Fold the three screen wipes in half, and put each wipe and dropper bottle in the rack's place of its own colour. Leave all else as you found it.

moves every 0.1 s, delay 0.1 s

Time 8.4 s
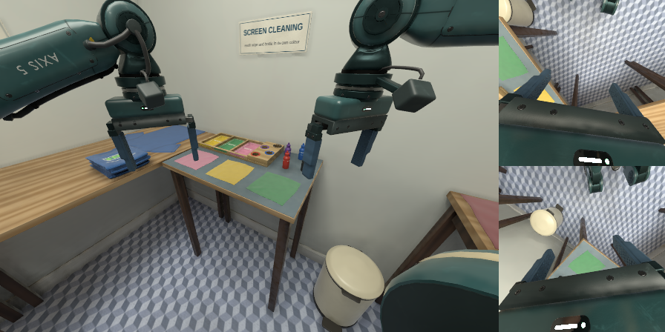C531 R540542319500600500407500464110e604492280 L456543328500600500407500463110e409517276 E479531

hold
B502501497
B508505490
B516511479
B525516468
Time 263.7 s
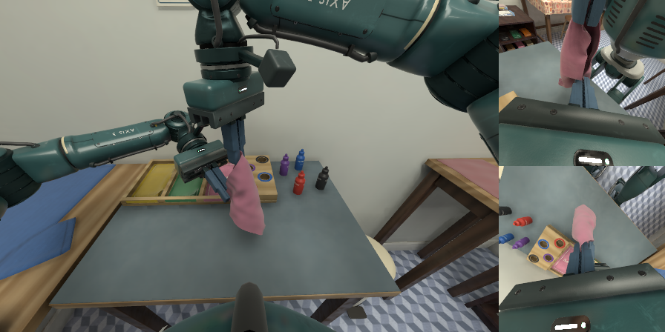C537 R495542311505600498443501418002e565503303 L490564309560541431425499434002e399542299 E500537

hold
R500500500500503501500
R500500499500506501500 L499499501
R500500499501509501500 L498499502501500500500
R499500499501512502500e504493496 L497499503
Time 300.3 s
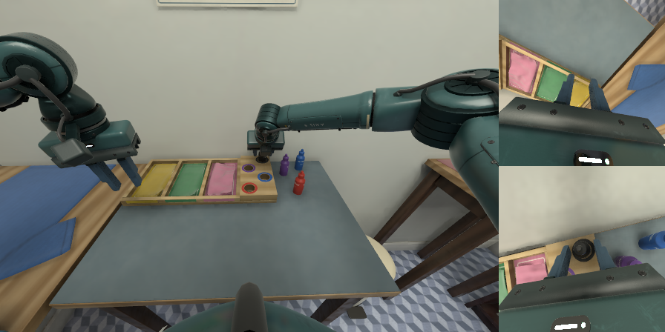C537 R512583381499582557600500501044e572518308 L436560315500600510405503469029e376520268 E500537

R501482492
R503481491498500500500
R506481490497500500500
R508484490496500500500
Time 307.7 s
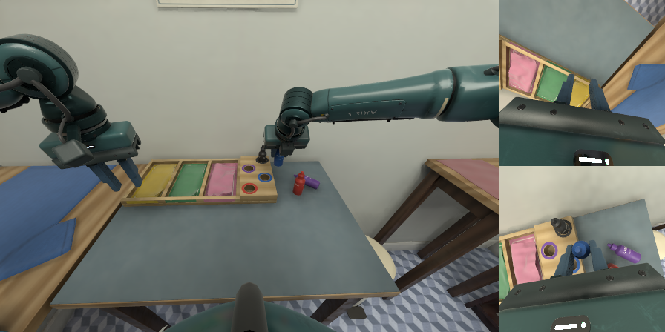C537 R523573364500585553600499501029e588511300 L436561315500600510405503469029e376520268 E500537

R479503485
R481506486
R487510489
R492512493
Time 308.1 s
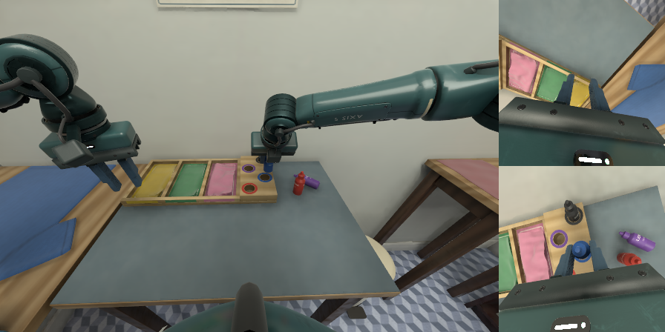C537 R514575358500585553600499501029e583510302 L436561315500600510405503469029e376520268 E500537

R497512496
R499510497
R500506498
hold
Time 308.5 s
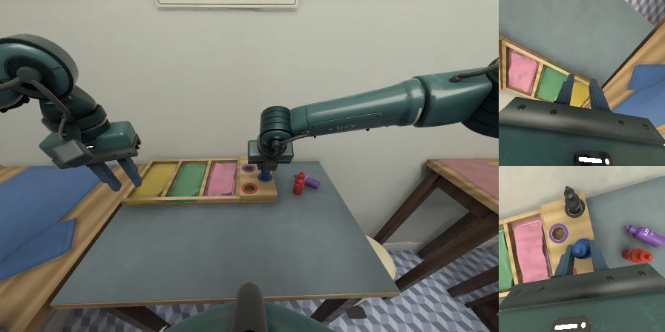C537 R513580356500585553600499501029e581511303 L436561315500600510405503469029e376520268 E500537

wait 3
R499501501
R499503501
R499505501
R499505500
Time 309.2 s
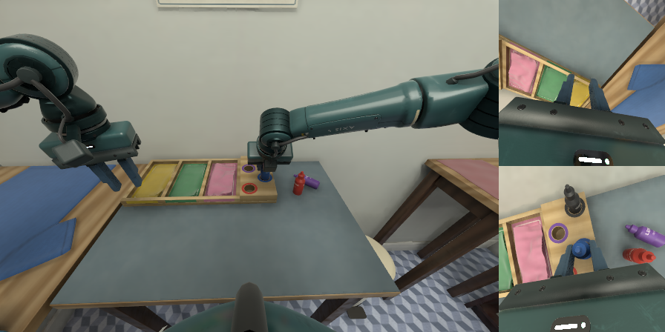C537 R513581356500585553600500501029e581512304 L436561315500600510405503469029e376520268 E500537

R499506500
R500507500
R500507500e497500500
R500506500
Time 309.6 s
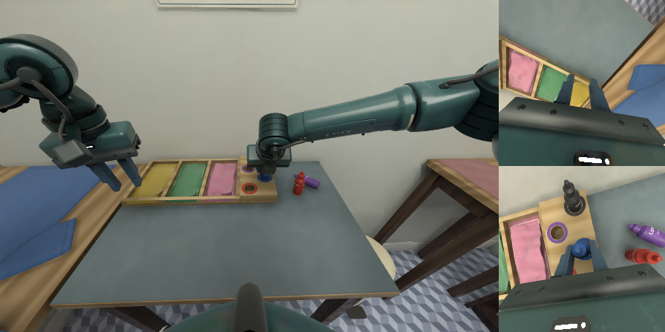C537 R512583356500585553600499501029e580513304 L436561315500600510405503469029e376520268 E500537

R499505500
R500505500
R500505500
R500506500
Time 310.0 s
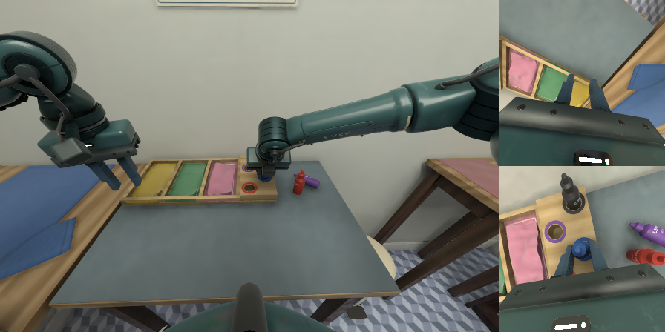C537 R512585356500585553600499501029e580513304 L436560315500600510405503469029e376520268 E500537

R500506500
R500500500
hold
hold
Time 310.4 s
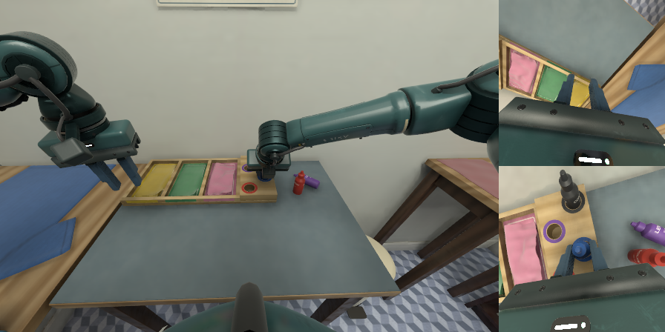C537 R512586357500585553600500501029e580514305 L436560315500600510405503469029e376520268 E500537

hold
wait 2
R500500500500500500515
hold
hold
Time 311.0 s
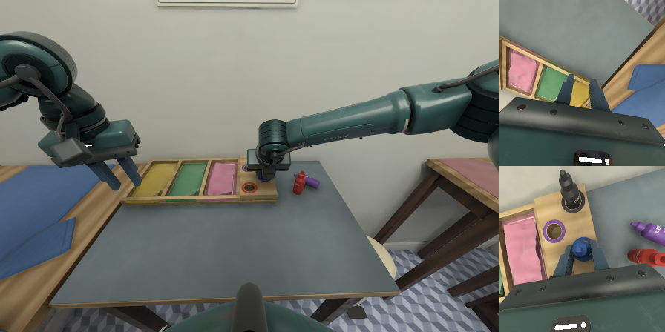C537 R512586356500585553600500501036e580514305 L436560315500600510405503469029e376520268 E500537

hold
hold
R500498500
R500495499
R500491497
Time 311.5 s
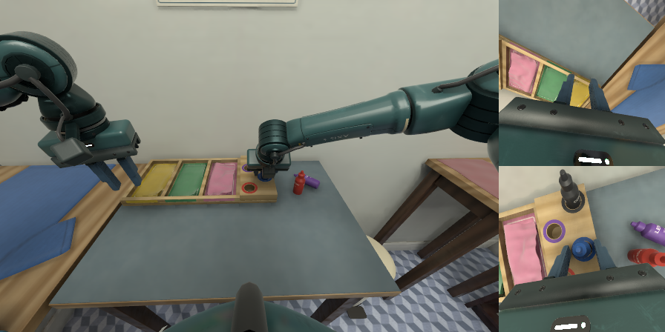C537 R512586356500585553600500501044e580513305 L436560315500600510405503469029e376520268 E500537

R500487496501501500500
R500483495
R501480494
R503479492
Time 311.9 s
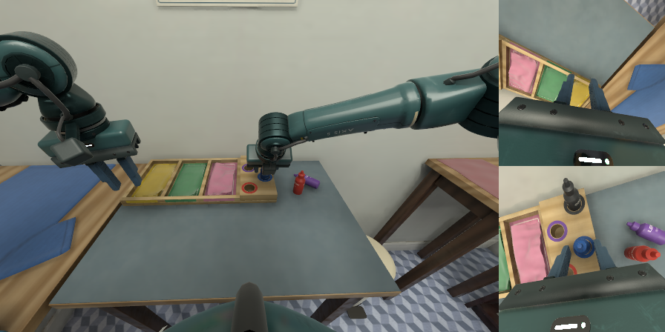C537 R512581355500584554600500501044e580511303 L436560315500600510405503469029e376520268 E500537

R504478491
R507481491
R510487493
R508493496
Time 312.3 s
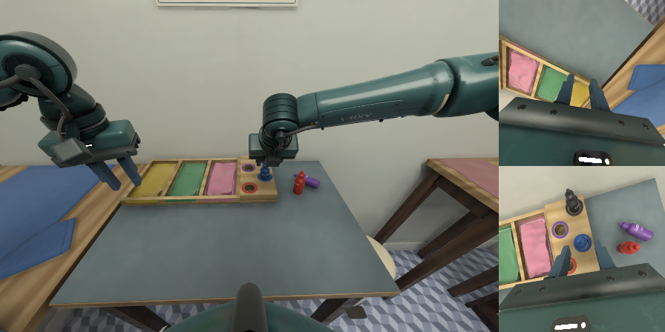C537 R514572351500584554600500501044e584507300 L436560315500600510405503469029e376520268 E500537

R503497498
hold
R500500500
R500500500500500500504
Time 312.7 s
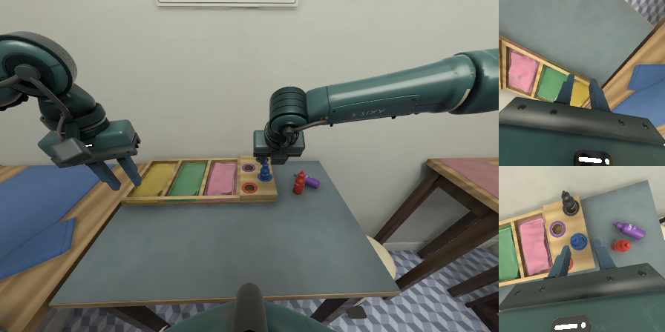C537 R516570350500584554600500501044e586506299 L436560315500600510405503469029e376520268 E500537

R506499499
R515497498e513497492
R522495497
R525495497
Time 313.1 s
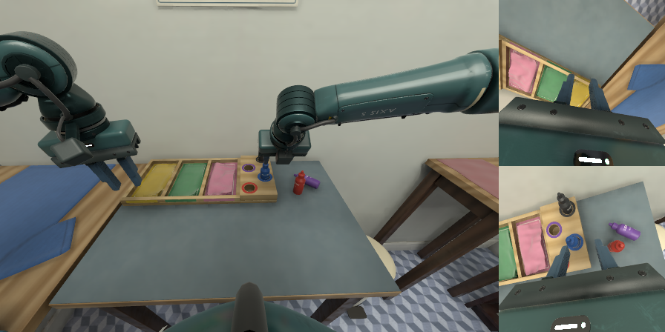C537 R520569350500584554600500501048e589505297 L436560315500600510405503469029e376520268 E500537

R525498498
R524500499
R523504499500500500503
R522509499
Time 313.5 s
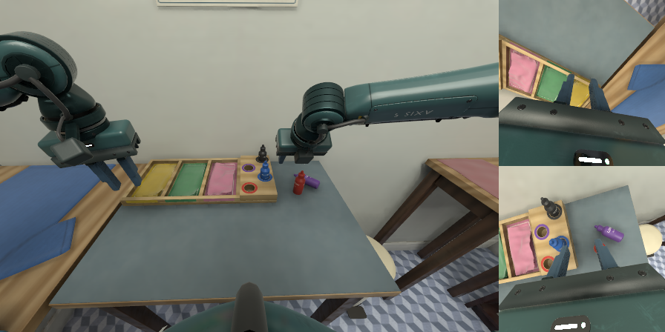C537 R531568349500584554600500501048e598506292 L436560315500600510405503469029e376520268 E500537

R519514499499500500497
R514516500
R509518500e505506499
R504520501
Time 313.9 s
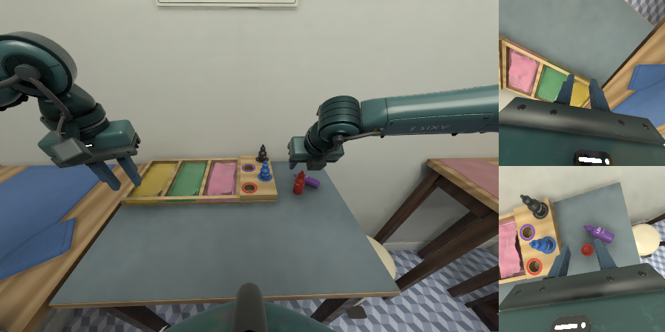C537 R538574349500585553600500501046e605510289 L436560315500600510405503469029e376520268 E500537

R501522501
R500523501
R500522500
R499519501501500500503
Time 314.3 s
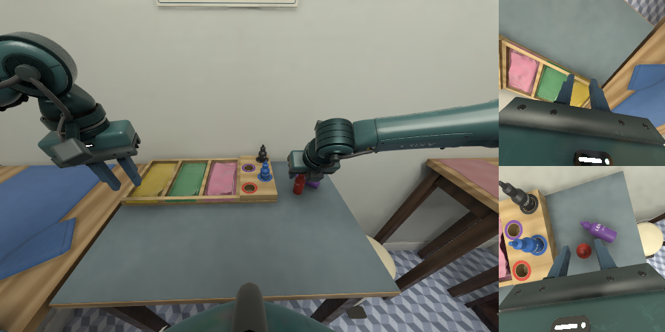C537 R539584349500585553600500501046e605514291 L436560315500600510405503469029e376520268 E500537

R500515501
R500510500500500500495
R500506499
hold
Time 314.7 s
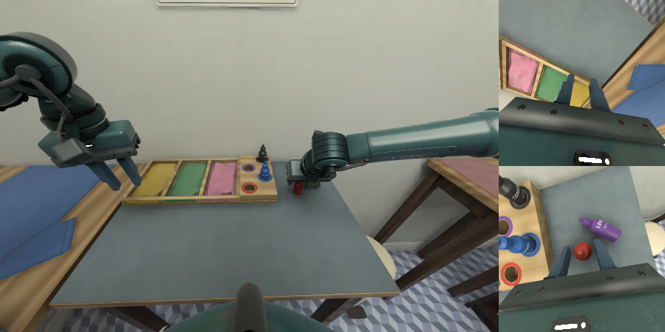C537 R538589349500584554600500501044e604517293 L436560315500600510405503469029e376520268 E500537

hold
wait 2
R501500500500500500496
hold
R501500500500500500496
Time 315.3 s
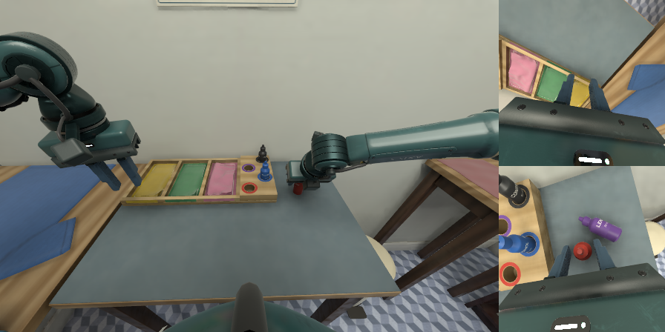C537 R539590349500584554600500501040e605518293 L436560315500600510405503469029e376520268 E500537

hold
R500499500500500500496
hold
R500500500500500500496
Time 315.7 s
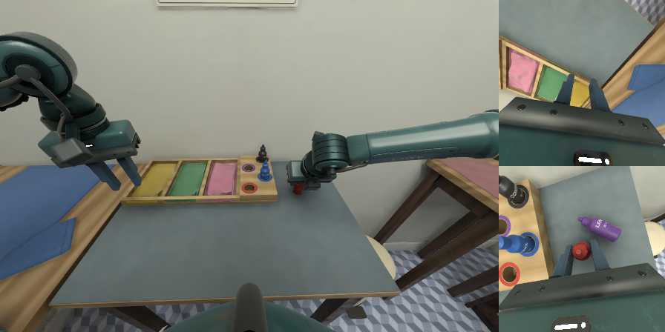C537 R539590349500584554600500501032e605518293 L436560315500600510405503469029e376520268 E500537

hold
R500500500500500500496
Re498497500
R500500500500500500496
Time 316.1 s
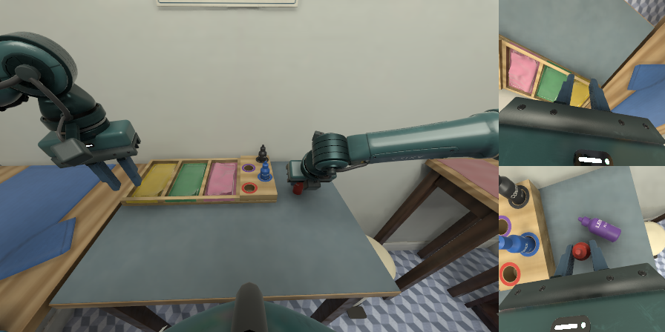C537 R539589349500584554600500501029e605518293 L436560315500600510405503469029e376520268 E500537

hold
hold
R500497500
R500493500
R499487499
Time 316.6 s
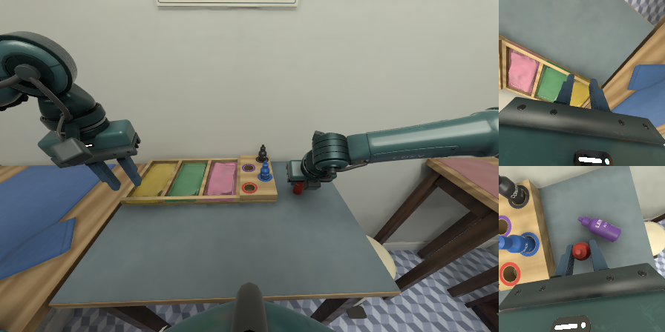C537 R539589349500584554600500501029e604517292 L436560315500600510405503469029e376520268 E500537

R497483498500499500505
R494481497
R491480496
R487481495
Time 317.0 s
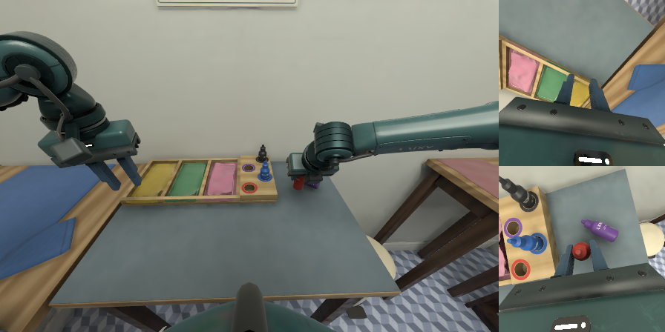C537 R538582348499584554600500501029e605514291 L436560315500600510405503469029e376520268 E500537

R484483494e488486503
R481488493
R479492493
R478495493
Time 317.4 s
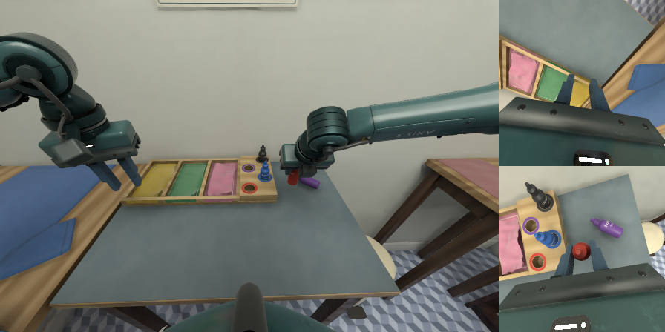C537 R531576346499584554600500502029e600509292 L436560315500600510405503469029e376520268 E500537

R477496493
R476498494
R475499496
R475499497e476494508
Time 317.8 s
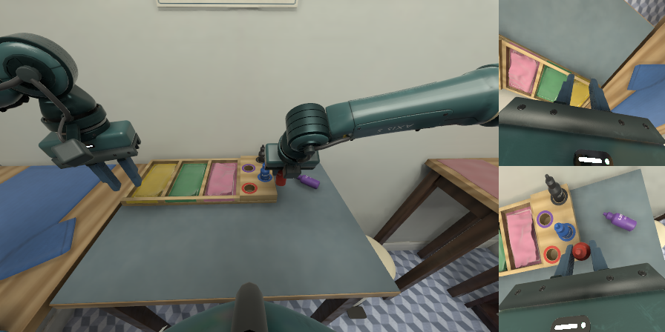C537 R521574343500584554600500501029e592507296 L436560315500600510405503469029e376520268 E500537

R475499498
R474500500
R473502502
R475504504
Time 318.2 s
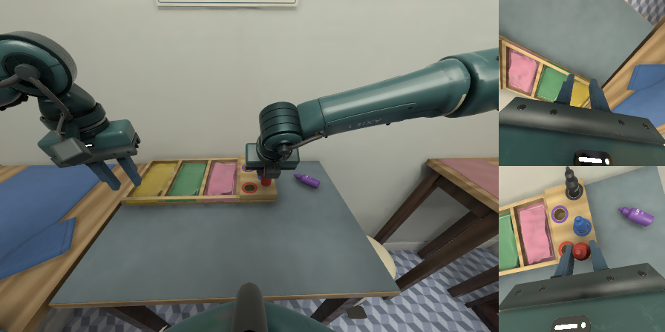C537 R510573342500584554600500501029e582505300 L436560315500600510405503469029e376520268 E500537

R478505504
R484508503
R490510502
R495511501
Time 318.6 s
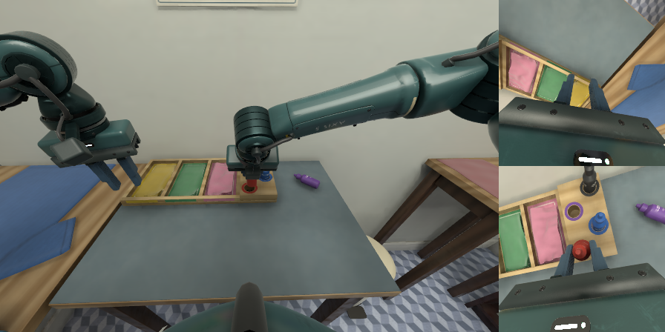C537 R501576343500584554600499501029e572507304 L436560315500600510405503469029e376520268 E500537

R498509501
R500505501
hold
R500500500
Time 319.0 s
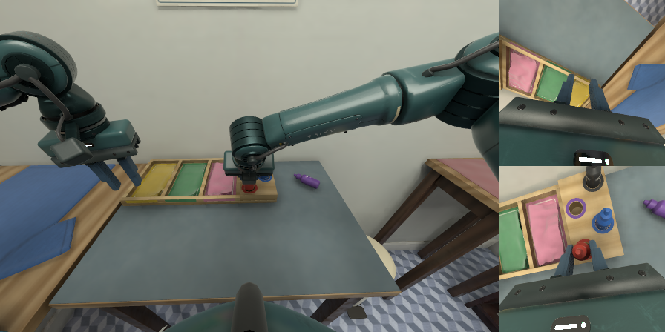C537 R500580344499584554600500502029e571509305 L436560315500600510405503469029e376520268 E500537

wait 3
R501501501
R501502502
R501504502
R500505501
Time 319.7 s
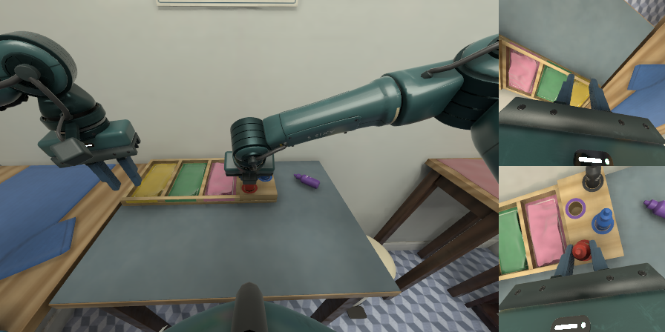C537 R500580344499584554600500502029e571509305 L436560315500600510405503469029e376520268 E500537

R500506500
R500506500e498500500
R500506499
R500505499
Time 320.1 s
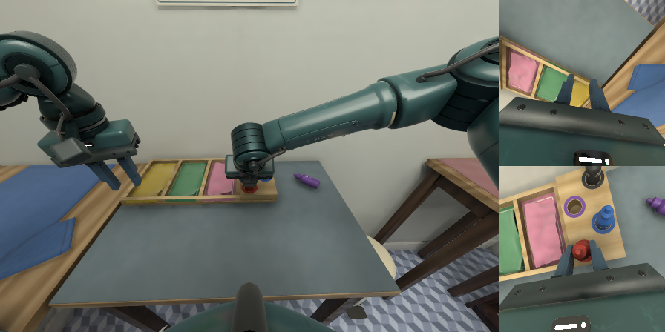C537 R500583344499584554600500502029e570510305 L436560315500600510405503469029e376520268 E500537

R500506500
R500506500
R500506500
R500506499
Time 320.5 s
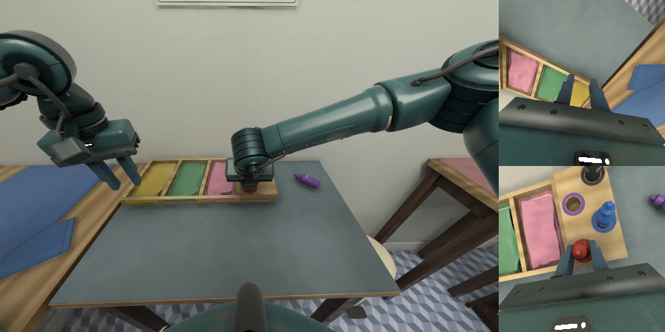C537 R500585344500584554600500501029e570511306 L436560315500600510405503469029e376520268 E500537

R500506500
R499504500
R500500500
hold
